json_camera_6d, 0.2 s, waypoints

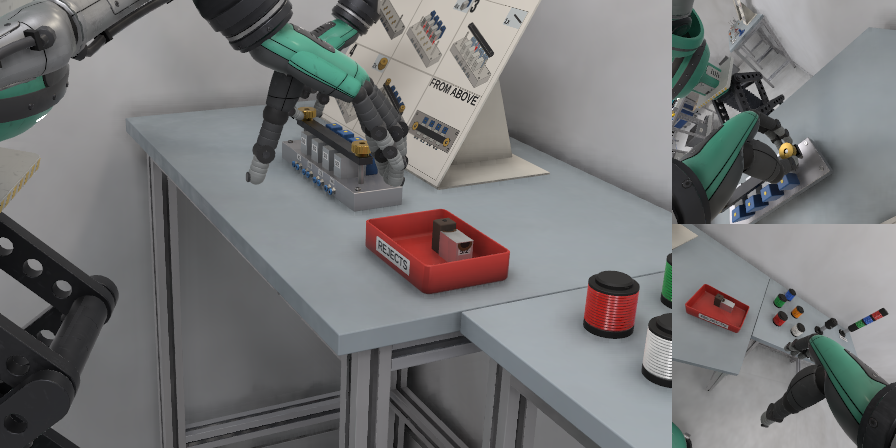R -11 -49 894, -2 93 37, 98 -5 17, 96, tips 15 -12 123, 21 106 124, 4 106 125, -13 107 122, -28 104 102. L -42 -168 1485, -3 93 36, 94 -10 33, 18, tips 20 -30 124, 25 -64 125, 6 -63 124, -10 -43 56, -22 -42 51. Camera 466, 2 -93 -36
{"right": {"position": [-0.011, -0.049, 0.894], "rotation": [-0.176, -0.365, 0.914, 0.984, -0.045, 0.171], "gripper": 0.096, "thumb": [0.015, -0.012, 0.123], "index": [0.021, 0.106, 0.124], "middle": [0.004, 0.106, 0.125], "ring": [-0.013, 0.107, 0.122], "little": [-0.028, 0.104, 0.102]}, "left": {"position": [-0.042, -0.168, 1.485], "rotation": [-0.344, -0.345, 0.873, 0.939, -0.101, 0.330], "gripper": 0.018, "thumb": [0.020, -0.030, 0.124], "index": [0.025, -0.064, 0.125], "middle": [0.006, -0.063, 0.124], "ring": [-0.010, -0.043, 0.056], "little": [-0.022, -0.042, 0.051]}}

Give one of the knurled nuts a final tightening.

{"right": {"position": [-0.011, -0.050, 0.896], "rotation": [-0.171, -0.364, 0.915, 0.985, -0.041, 0.168], "gripper": 0.096, "thumb": [0.015, -0.012, 0.123], "index": [0.021, 0.106, 0.124], "middle": [0.004, 0.106, 0.125], "ring": [-0.013, 0.107, 0.122], "little": [-0.028, 0.104, 0.102]}, "left": {"position": [-0.042, -0.170, 1.487], "rotation": [-0.301, -0.357, 0.884, 0.953, -0.086, 0.289], "gripper": 0.003, "thumb": [0.011, -0.068, 0.105], "index": [0.020, -0.043, 0.117], "middle": [0.006, -0.047, 0.117], "ring": [-0.010, -0.043, 0.056], "little": [-0.021, -0.042, 0.051]}}
